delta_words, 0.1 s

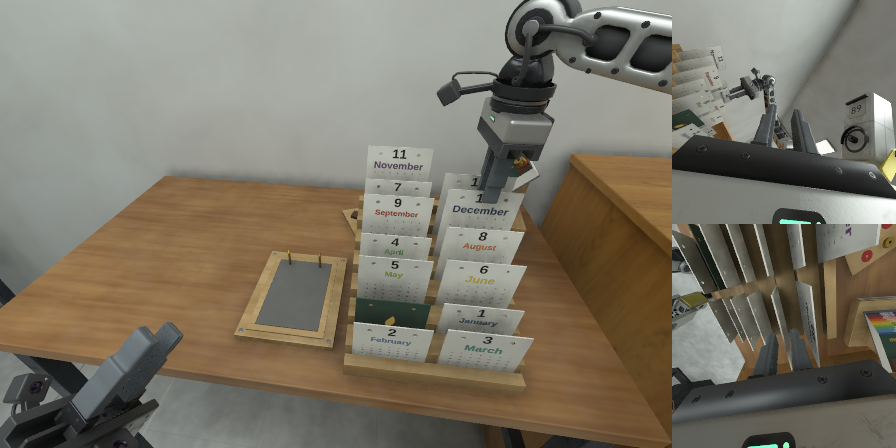R 229 237 402, 0 100 -1, 13 1 99, 18. L -161 246 156, 63 -59 51, -16 -73 -66, 22. Base. Head -21 37. Camera 475, 0 60 80, 100 0 0

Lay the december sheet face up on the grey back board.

R down 5 B500500500 E501500
